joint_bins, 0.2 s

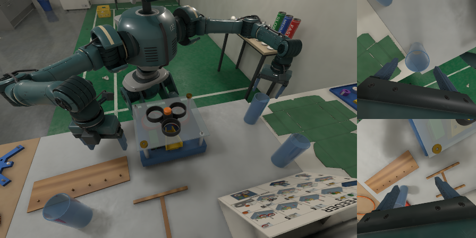R joints 88 79 -71 107 -85 107 70, 390 -406 259, 0 1 -100, 65 76 1, 92. L joints 92 46 -86 80 91 -96 -37, 538 292 206, 0 0 -100, -94 -34 0, 92. Torso joints 358. Base. Camera 730 -407 693, -50 42 -76, 64 77 1

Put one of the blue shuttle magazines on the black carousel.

125 131 129 100 119 130 89 214 126 128 128 130 127 130 129 214 128 128 128 128
